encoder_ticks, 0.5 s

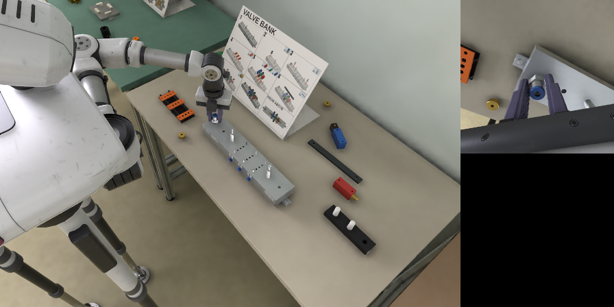R joints -81 101 93 124 82 82 -83, 618 134 65, 0 0 -100, 66 -75 0, 24. Torso joints 647. Base. Camera 180 -537 937, 36 48 -80, 80 -60 0
1122,3198,3101,3457,2985,2980,1100,24,647,0,0,2048

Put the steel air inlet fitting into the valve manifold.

1124,3192,3115,3457,2998,2972,1099,0,647,0,0,2048
